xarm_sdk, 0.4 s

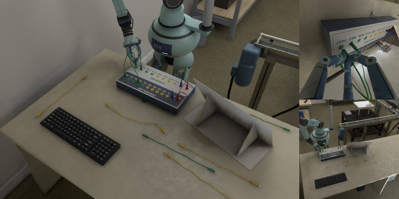R 266 -70 104, 42 59 -69, 28 64 71, 5, tips 0 -17 148, 6 2 141, -8 0 142. Base. Camera 1336 759 1147, -58 -39 -71, -56 83 0
arm.set_servo_cartesian([265.9, -70.0, 104.3, 134.1, 5.7, 150.4])
arm.set_gripper_position(30)
arm.move_thumb(0.0, -16.7, 147.9)
arm.move_index(6.0, 2.4, 141.3)
arm.move_middle(-8.3, 0.0, 142.3)
base.move(0.0, 0.0, 0.0)

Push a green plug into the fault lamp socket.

arm.set_servo_cartesian([267.3, -69.1, 106.0, 134.3, 5.6, 150.4])
arm.set_gripper_position(46)
arm.move_thumb(0.0, -16.1, 147.7)
arm.move_index(-8.4, -4.6, 130.9)
arm.move_middle(8.7, -4.6, 131.4)
base.move(0.1, 0.0, 0.0)
